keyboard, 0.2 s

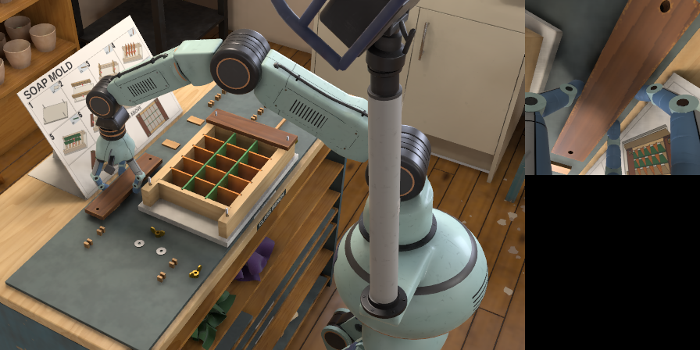R -334 1136 1258, -1 100 -1, -88 0 48, 61, tips 0 -45 146, 30 19 146, -29 19 145. Base. Camera 1168, 1 66 75, 100 -1 0

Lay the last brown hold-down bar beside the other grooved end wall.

> r13 x16 index -7 3 -1 middle 7 4 -1
